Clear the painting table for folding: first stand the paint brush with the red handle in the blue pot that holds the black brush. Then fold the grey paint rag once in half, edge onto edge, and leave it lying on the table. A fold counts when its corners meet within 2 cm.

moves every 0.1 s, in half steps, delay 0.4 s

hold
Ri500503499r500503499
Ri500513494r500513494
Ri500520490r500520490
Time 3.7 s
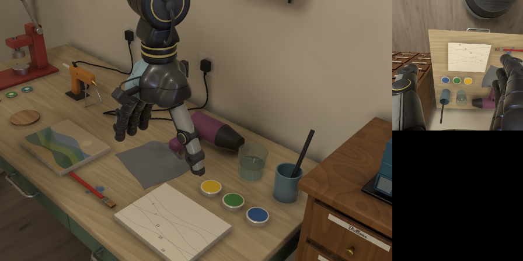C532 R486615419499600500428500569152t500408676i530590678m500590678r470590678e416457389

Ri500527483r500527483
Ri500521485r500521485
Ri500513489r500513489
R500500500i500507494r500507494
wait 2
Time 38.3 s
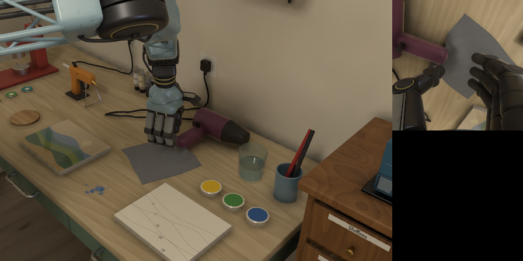C532 R482677521505600506453508412048t500463676i530534678m500535678r470534678e472543421

R500528500
R500516500
hold
Rr500501500
hold
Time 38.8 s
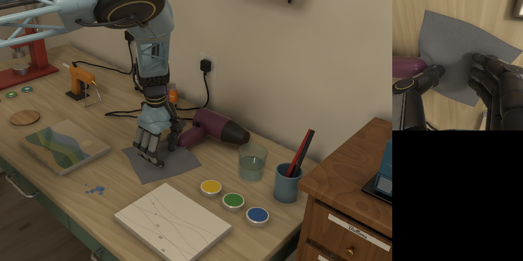C532 R477689516506600506431509428048t500463676i530534678m500535678r470534678e471541425

hold
R496510497m500500501
R491510491
R484510486i500501501
R479510481m500503501r500503500
R478510478i500504502m500505502r500504501
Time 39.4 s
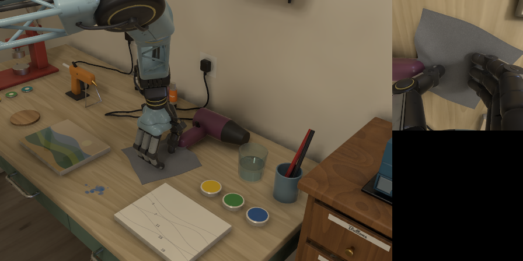C532 R477690516505600506431508428047t500463676i530534678m500534678r470533678e471542426

R477510476i500505502m500506502
R477510476i500507502m500508502r500505502
R478510478r500506502
R481512480i500508502m500509502
R485512483i500508502m500509502r500507502
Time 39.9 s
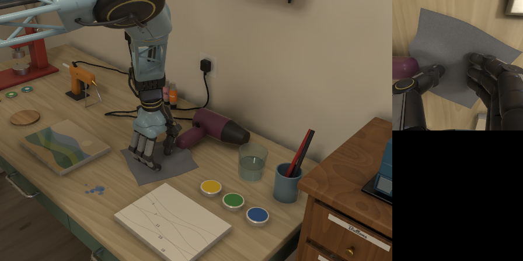C532 R474690513506600506431508428043t500463676i530530677m500529677r470532677e471540425

Ri500509502m500510502
Ri500509502r500508502
Ri500509502m500510502r500508502
Ri500509502r500508502
Rt500499500i500511502m500511502r500510502
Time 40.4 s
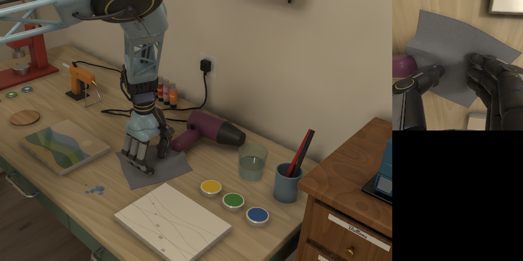C532 R470690509506600506431509428045t500463676i530531677m500531677r470532677e471537423

R499514498t500495500i500515502m500515502r500515501
R501514502t500492500i500519501m500519501r500519500
R504514503500500500500t500489500i500522500m500523500r500523500
R504514503t500488500i500524499m500525499r500524499
R504514503t500486500i500525499m500525499r500524499
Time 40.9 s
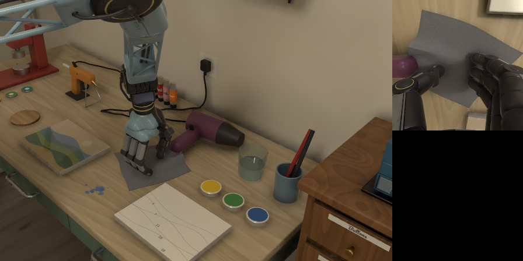C532 R469689509506600506431508428049t500463676i530535678m500535678r470534678e471537423

R504514503t500482500i500523498m500524498r500525498
R504514504500500500500t500477500i500522498m500524498r500526498
R504514504t500471499i500521498m500524498r500529497
R507514505t500466497i500516498m500513499r500531496
R508514507t500465495i500499501m500497501r500533495
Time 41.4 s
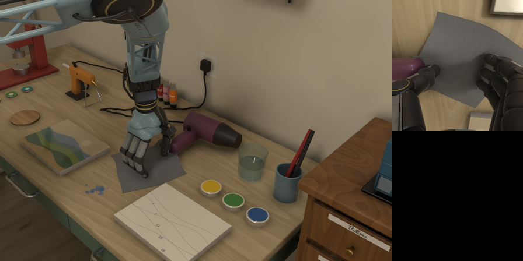C532 R471689510505600505431507428081t500453675i530560677m500558677r470554677e471538424

R511514508t500467494i500489502m500488502r500530495
R511514508499500498500t500470494i500487503m500489502
R510512506i500491502m500491502r500516497
R508510507501498497500t500507501i500497501m500495502r500490503
R511510508t500525504i500494501m500494502r500478506
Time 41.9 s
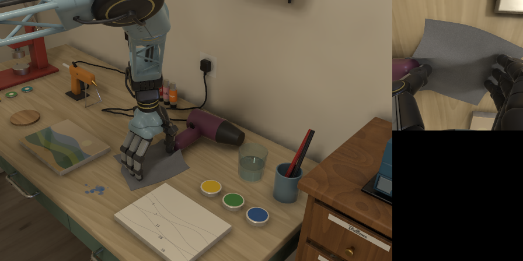C532 R472689511504600505431506428120t500435676i530580676m500578676r470572677e471539424

R509510509t500535503i500491501m500490502r500474505
R508510507502500499500t500534501i500488501m500486502r500479503
R508510507t500523500i500490501
Rt500511500
Rt500502500i500497500
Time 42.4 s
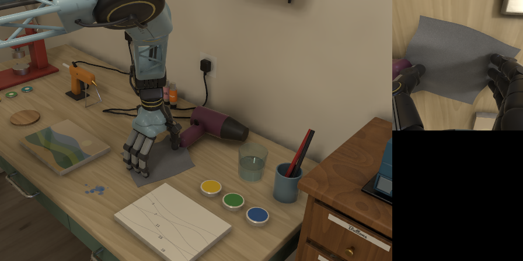C532 R473690513503600503431505428124t500424674i530570678m500572677r470580677e471541425

Rt500496500i500499500m500496501r500498500
Rt500495499m500496500
Rt500501499i500494499m500490500r500492499
Rt500500499i500495499m500491500r500493499
Rt500499500
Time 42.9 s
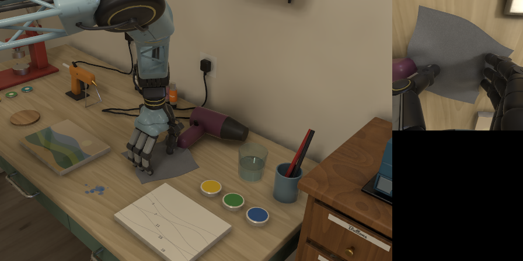C532 R475690514502600502431503428087t500453677i530560679m500563678r470563679e471542426

Rt500499500i500497500m500493501r500496500
Rt500502500i500496500m500492501r500496500
R501502502t500510499i500492500m500488501r500492500
R501494502t500519497i500488500m500484500r500487500
R501482502t500524495i500485499m500482499r500485499
R500472500t500524494i500485498m500484498r500485498
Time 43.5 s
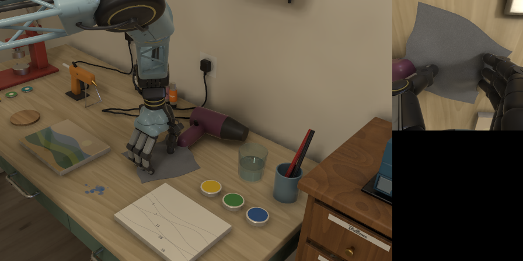C532 R474690514502600503431503428086t500450676i530556678m500559677r470557678e471542426

R501472502504498496500t500521495i500485498m500485498r500485498
R502478504506500495500t500515497i500487499m500486499r500486499
R504486504505500493500t500486505i500499502m500499502r500498502
R507488505505500493500
R503494505
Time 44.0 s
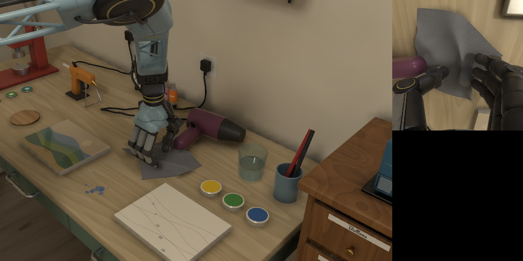C532 R475687514503600504431505428044t500472672i530539677m500539677r470540677e471539425

R501498502
Rm500501500
hold
hold
R511502513504500496500
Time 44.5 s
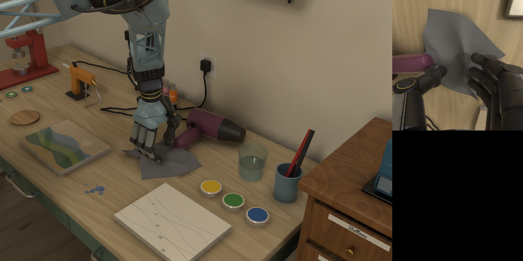C532 R476683515508599508432512428043t500466675i530533678m500533678r470533678e470534424

R519506524508500494500
R515514521506500495500
R507522510
R502526504502500499500
R501526502
R500522500
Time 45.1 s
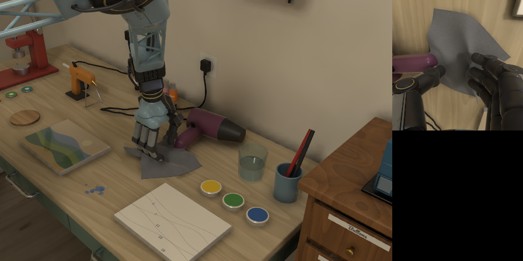C532 R478683518511599511432515428045t500465675i530533678m500534678r470534678e470535425

R500516500
R500512500i500501500
R502512499
Ri500502501m500501501r500502501
Rm500502501
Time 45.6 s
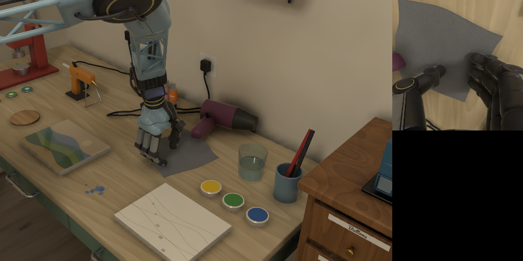C532 R479689519512599512432517429046t500465675i530533678m500533678r470533678e470539428

R499512498i500503501
R494512492r500503501
R486512485
R475512477i500504501m500504501
R470510471i500506502m500505502r500506502
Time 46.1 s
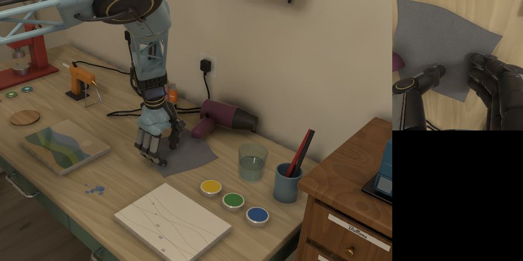C532 R479689519511599512432516428045t500465675i530533678m500533678r470533677e470539428

R465510466m500506502
R463510467i500507502m500507502r500508502
R463512467i500508502m500508502r500509502
R463512467m500508502r500509502
R464512464i500509502m500509502r500510502e504498485
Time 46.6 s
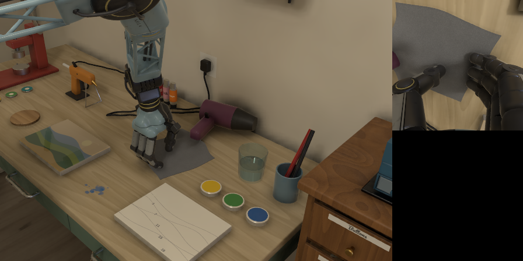C532 R476689517512599512432517428043t500465675i530531677m500530677r470530677e470537427

R464512464m500509502
R465512466i500509502m500510502r500511502
R463512467i500509502
R463514467i500509502
R465512466m500509502r500510503
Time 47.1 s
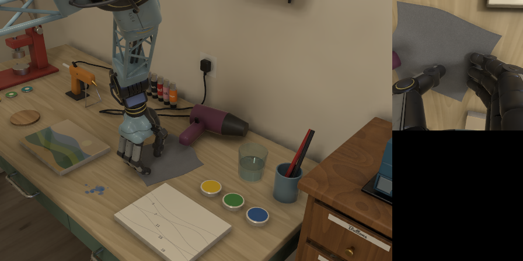C532 R466689508512599512432517428044t500465675i530532678m500531678r470531677e469533424

R473506473i500509502
R482496482m500509502
R497488499
R511480513
R524474526i500496499m500496499r500497499
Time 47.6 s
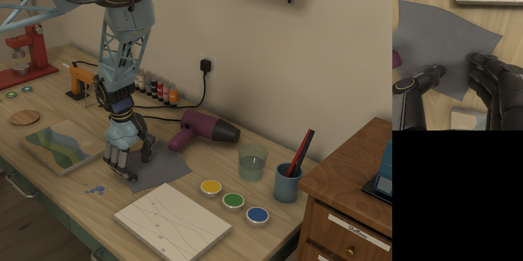C532 R458689501512599512432517428046t500465675i530534678m500534678r470533678e469530421

R530476532i500493499m500493499r500493498
R529482530i500493499m500493499r500493498e496496506
R523486524i500496499m500496499e499500503
R513492513
Rr500499500
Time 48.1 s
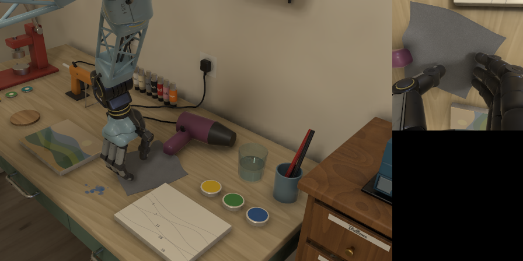C532 R459685501512599513432517429053t500465675i530541680m500541680r470542680e468527421

R498500501
hold
R502500499t500501501i500498500m500498500r500498500
R507502501500496500500t500504501i500495500m500495500r500494500
R515504504500494500500i500495500m500495500
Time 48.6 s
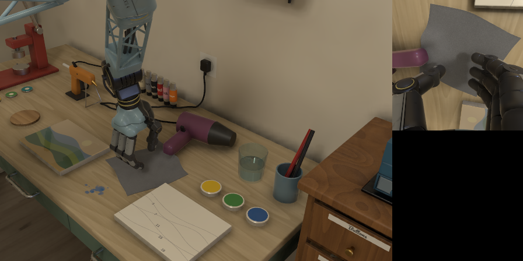C532 R463682507511599512432517429046t500464675i530534678m500534678r470535678e468526422

R523504506498490501500t500506500i500495500m500495500r500494500
R529506508498486501500t500502500i500499500m500499500r500499500
R530508510498486501500t500507498i500497499m500497499r500497499
R529510508500488500500t500502500i500499500m500499500r500498500
R519516506500492500500t500503499i500499500m500499500r500498500
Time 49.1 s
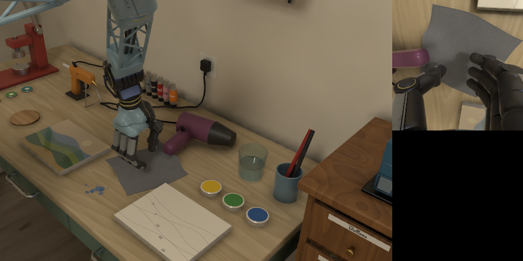C532 R464682507511599513433517427042t500466676i530531678m500531678r470531678e468526422

R510522502500494500500t500507498i500496499m500496499r500496499
R503526501t500500501i500498500m500498500r500499500
R500526500t500503500r500498500
R500522500t500497501r500501501
R500518500r500501500
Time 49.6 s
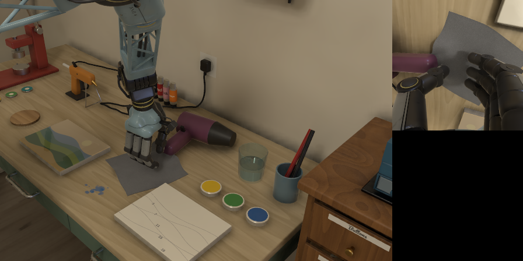C532 R472684509509599513442516420032t500472676i530527678m500527678r470526678e469530421

hold
R502512499t500497501i500501501m500501501
Rr500503501
Rm500502502
Rt500486500i500501500m500500501r500500501
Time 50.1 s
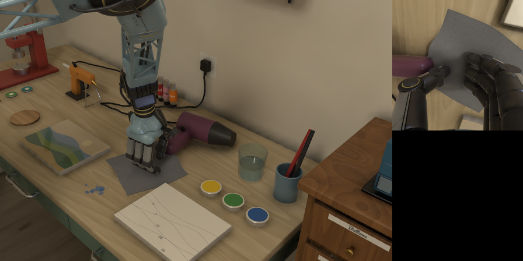C532 R472689509509599513443516419027t500474675i530525678m500525677r470524677e470534422

Rt500478502i500501500m500500499r500499500
Rt500478502i500501500m500501500r500501500
Rt500478500m500501500r500502500
Rt500478500i500501501
Rt500478499
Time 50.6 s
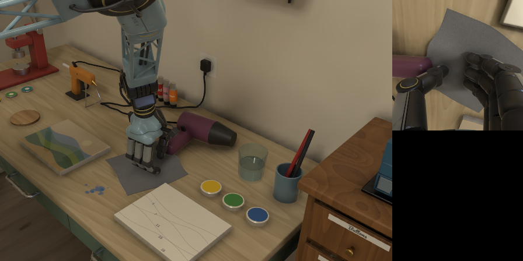C532 R472690509509599512443515419033t500467676i530524677m500524677r470523677e470534423

Rt500478498
Rt500478497
Rt500482498
Rt500489499
hold
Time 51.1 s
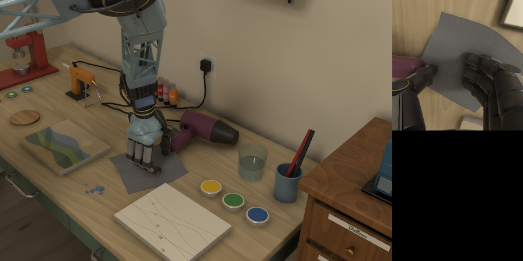C532 R472690509509599513443516419050t500448677i530522676m500521676r470520676e470534423

Rt500489499
Rt500487499
Rt500504500i500509502m500509503r500509502
Rt500509500
Rt500512499
Rt500512500r500507502
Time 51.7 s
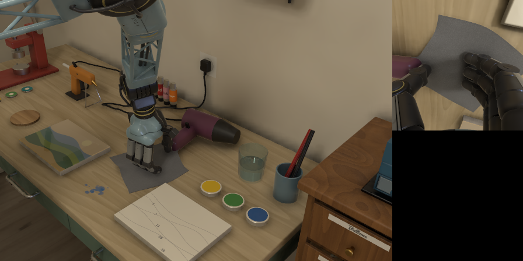C532 R472690509509599513443516419062t500435676i530520676m500521675r470520676e470534423

Rt500512500
Rt500512500
Rt500512500
Rt500512500
Rt500512500
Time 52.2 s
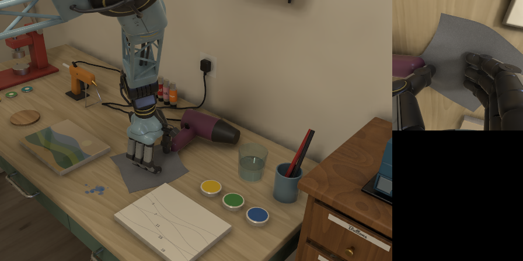C532 R472690509509599513443516419056t500445676i530523676m500524676r470524676e470534423

Rt500504499i500501501m500501501r500501501
Rt500511497i500495500m500494500r500495500
Rt500517495i500490499m500490499r500491499
Rt500513497i500493500m500493500r500494500
Rt500498502i500512502m500512502r500512503
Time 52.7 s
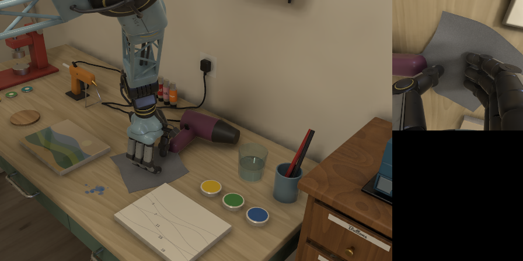C532 R472690509509599513443516419038t500463676i530524676m500524676r470524676e470535423

Ri500518503m500518503r500517503
Ri500520503m500519503r500519504
Ri500516503m500516503r500516503
R497508495i500514503r500514503
R497504495500502500500m500511502
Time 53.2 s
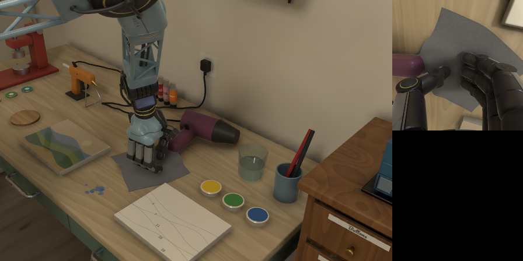C532 R472690509509599513443516419023t500473674i530519676m500520676r470519676e470535423

R497494495500504500500i500510502m500509502r500511502
R498482496500508500500r500508502
R499460498501522502500i500504501m500500501r500504501
R501440502500538504500i500495499m500494499r500495499
R508444512499554507500i500492499m500492499r500492499e491470500
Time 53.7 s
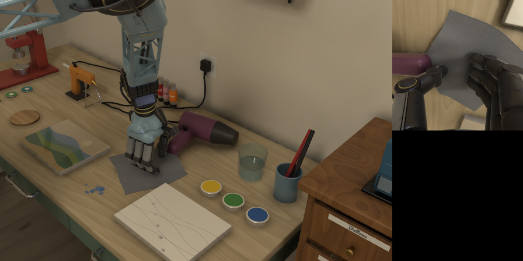C532 R472689509509599513443516420040t500469676i530532678m500533678r470532678e470534423

R515460526497568508500i500492499m500493499r500492499e492486515
R522478538498578510500e495506530
R524484544498582510500
R526488543498584510500
R527490545497584508500
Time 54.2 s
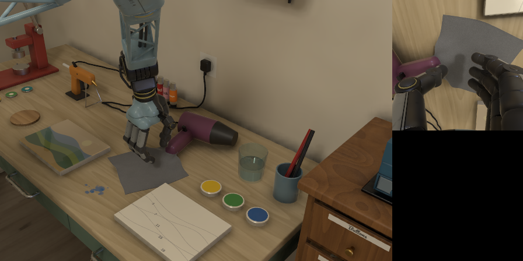C532 R473678510509599510420513442040t500469676i530533679m500532679r470533679e468526421

R530494546497584508500
R530496547499582507500
R529502544499570507500
R522504534501552506500
R511504521499528503500
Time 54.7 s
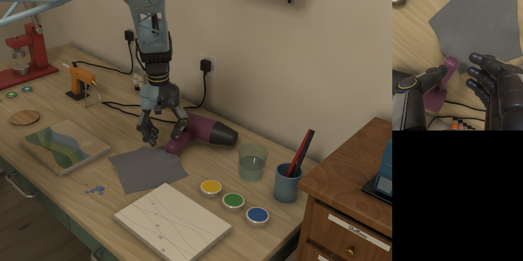C532 R480674521505600502401504513038t500469676i530530678m500530678r470530678e466529431

R505500506500510500500
hold
hold
R500504491500496500500t500498500i500501500m500501500r500501500
R497508481500494500500t500497500i500502500m500502500r500502500
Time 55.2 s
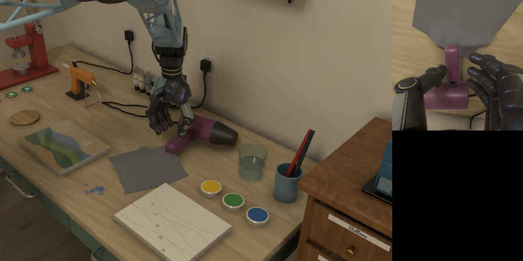C532 R485675530500600499418500557038t500469676i530530678m500530678r470530678e465534440

R498514470500492500500
R498518465500492500500
R499524471500494500500
R499528485500496500500
R499530494
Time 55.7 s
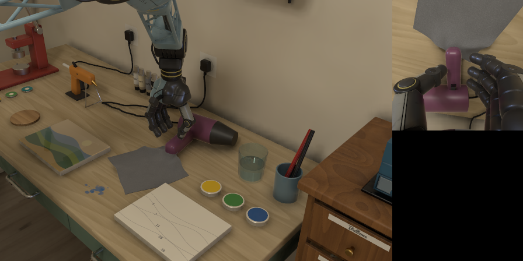C532 R485675528500600500417500555040t500467676i530531678m500530678r470531678e465534439

R499530498
R500526500
R500520500
R500518500
R500520500
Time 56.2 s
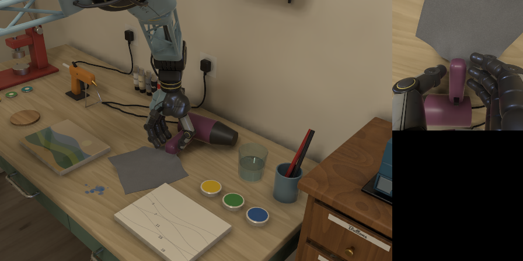C532 R484683522500600500414500551042t500466676i530532678m500531678r470532678e467536436

R500520500e503516501
R500518500e504520500
R502516499m500501500e504516498
R502518499e501512502
Re500510504
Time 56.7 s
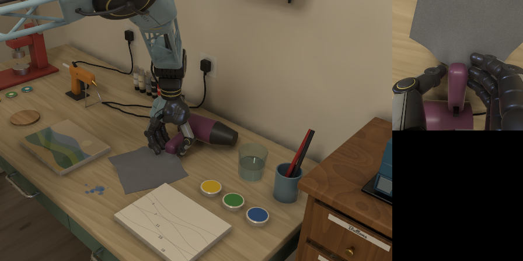C532 R484688522500600500414500551042t500466676i530532678m500531678r470532678e467540437

Rm500502502
Rm500502503
Rm500502503
Rt500485500
Rt500477501
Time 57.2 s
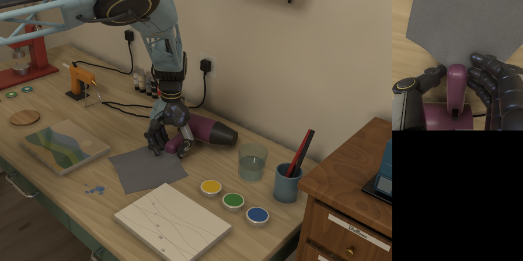C532 R484689522499600501414499551042t500466676i530532678m500531676r470532678e468543436

R502516499t500477501
Rt500480500m500502503
hold
hold
hold
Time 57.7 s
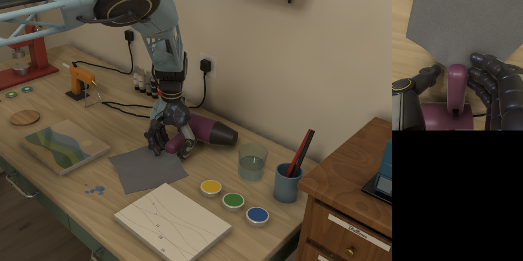C532 R484689522499600501414498551057t500451677i530532678m500531676r470532678e468543436

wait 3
Rr500493501
Rr500488498
Rr500488498
Rr500486496
Rr500486496
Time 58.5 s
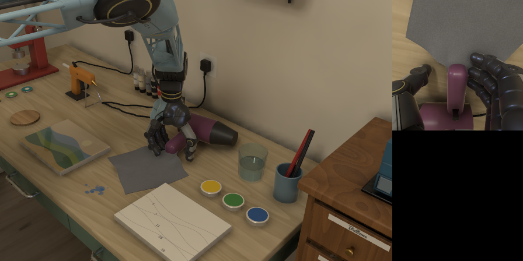C532 R484689522498600501414498551072t500436676i530532678m500531677r470532678e468543436

hold
hold
Rr500489496
hold
hold
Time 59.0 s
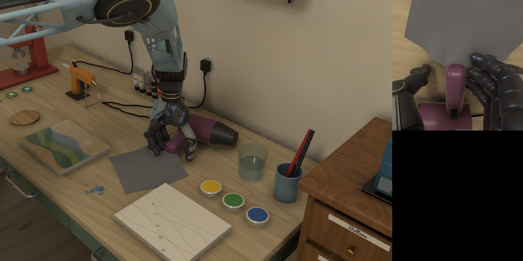C532 R484689523498600501414498551070t500436676i530532678m500529676r470524678e468544436

R504520496
R504524496
R504528496
R504532496
R506532495
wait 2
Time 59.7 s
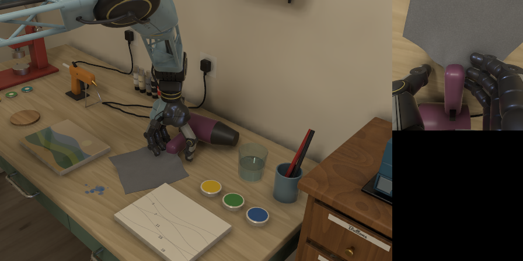C532 R484690523498600501414498551068t500436676i530532678m500527675r470521677e468544436

R505520493t500506500i500502500m500506504r500502501
R505510493t500510500
R505510493t500513500
R503510496t500512500m500505503r500499500
Rt500511500r500499500
